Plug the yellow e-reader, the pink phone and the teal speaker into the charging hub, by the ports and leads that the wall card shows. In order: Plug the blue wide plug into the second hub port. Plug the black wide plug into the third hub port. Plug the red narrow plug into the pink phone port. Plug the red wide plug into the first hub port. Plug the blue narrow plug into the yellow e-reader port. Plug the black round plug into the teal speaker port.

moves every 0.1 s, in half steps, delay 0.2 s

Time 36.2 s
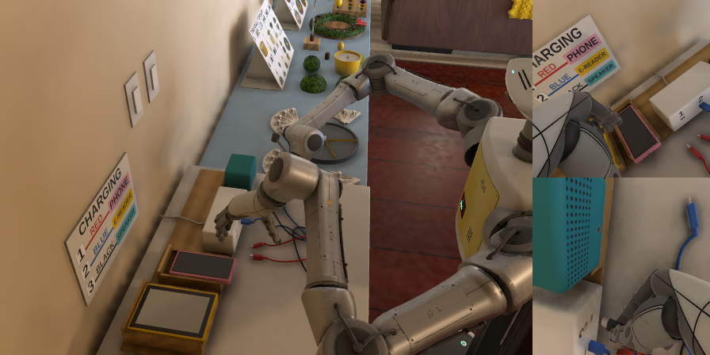C539 R501738515440513421503599514000t519550634i516571636m507549567r489547560e593679601 L494702449510599506596492473104t509510633i525388635m507387635r489387631e536678358

R491504506492494514500i502487496m500499501
R489500506492496512500t502513495i502485496
R491500504495498507500t502511495i502487496
R492498502
R494498499
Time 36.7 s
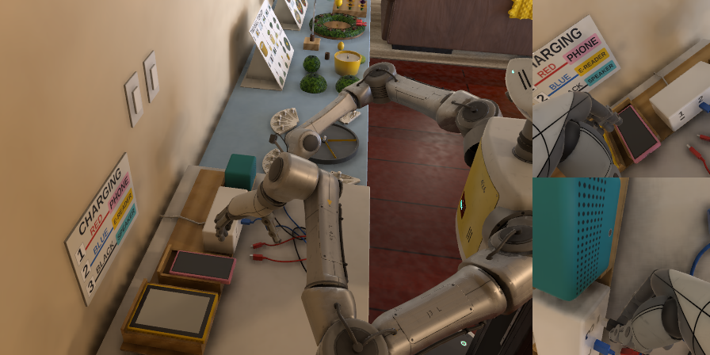C539 R498738516443505418495599509000t519550634i516571635m507548568r489547560e596686602 L494701449510599506596492473104t509510633i525388635m507387635r489387631e536678358

R496498499t502511496
R494498499
R494498499
R496498499t502514494i502486496
Rt503517493i503483495
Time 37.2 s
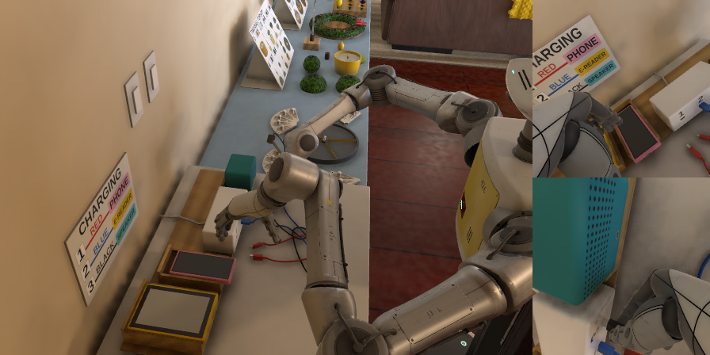C539 R497738516443504418494599509000t518550634i516570635m507548568r489547560e595688601 L494701449510599506596492473104t509510633i525388635m507387635r489387631e536678358

Rt503519492i503481494
Rt503522490i504478492
Rt503525488i504475491
R496498501t505531483i506469487
R494498501498496502500t505533482i507467486
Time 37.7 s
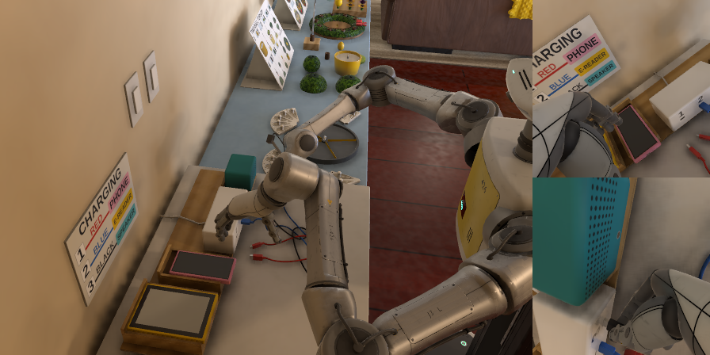C539 R496738516443504418494599509000t519551634i516570635m507548568r489547560e595689601 L494701449510599506596492473104t509510633i525388635m507387635r489387631e536678358

R490498502498494502500t505533481i507466485
R488498502t505532482
R486498501t505532481
R484498501t505532482
R484498501t505532482
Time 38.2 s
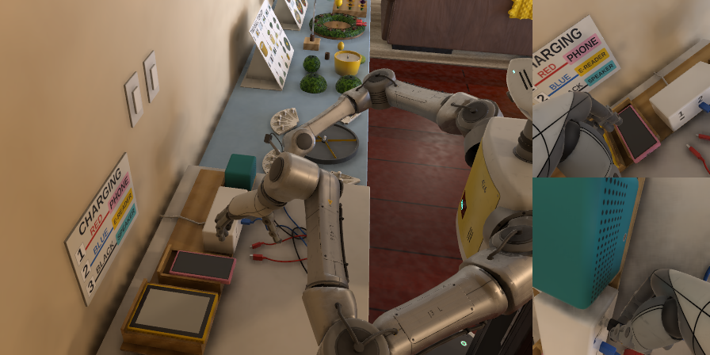C539 R496738517445503416493599508000t519551633i516570635m507548568r489547560e595691601 L495701449510599506596492473104t509510633i525388635m507387635r489387631e536678358

R488498500t505532482
Rt505532482
Rt505532482
Rt505532482
R492496500t504532482
R496496499t504532482
R500498498t504532482
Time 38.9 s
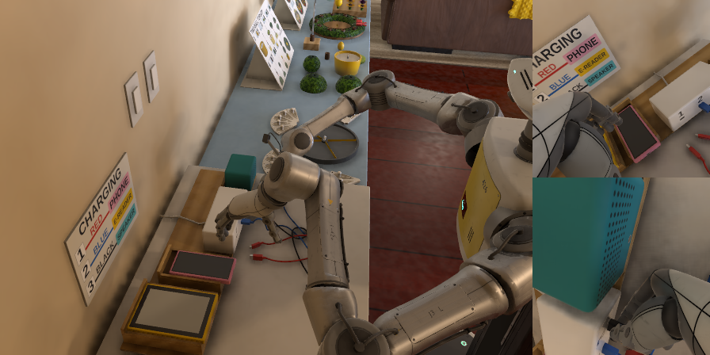C539 R495738517446503416494599508000t519551633i516570635m507548568r489547560e595692600 L495701449510599506596492473104t509510633i525388635m507387635r489387631e536678358

R504498499t504532482
R504498499t504532482
R504498499t504532482
Rt504532482
Rt503527486i506470488
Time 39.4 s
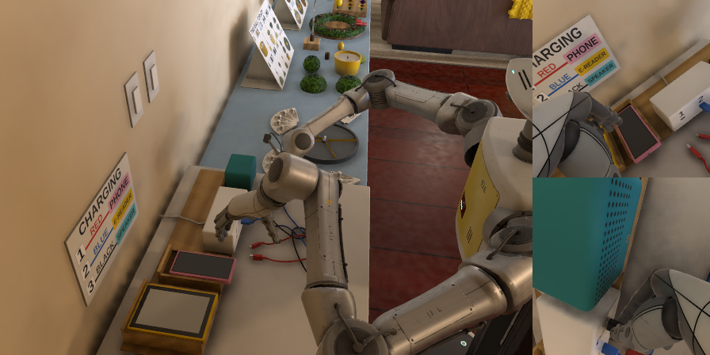C539 R495738517445503416493599508000t519551633i516570635m507548568r489547560e595692601 L494702449510599506596492473104t509510633i525388635m507387635r489387631e536678358

Rt502520491i504477492m500501499r500501499
Rt501513494i503484495
Rt501513494r500500499
R506498499t501514494r500499500
Rt502517493i503481494m500500501
Rt502521491i503477492
Rt503524488i504474490
Rt503527486i505471488
Rt503527486
Rt501512495i501486496
Rt500499500i496499499
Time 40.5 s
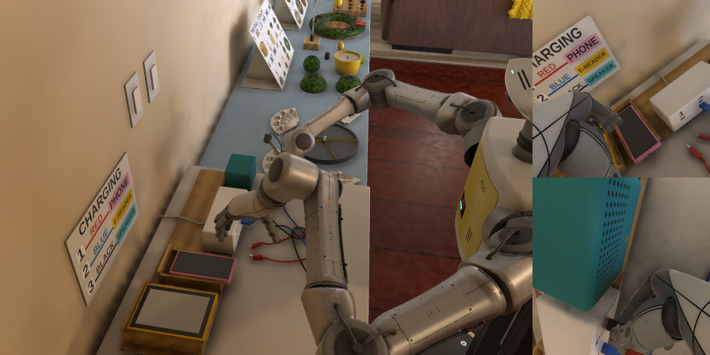C539 R495738517445503417493599508000t519551633i517570635m507549568r489547560e596691601 L494702449510599506596492473104t509510633i525388635m507387635r489387631e536678358

Ri498500500
Rt500499500i499500500
Rt500499500i499500500
Rt500498500i499501499
Rt499493500i500505499m500499502r500499502
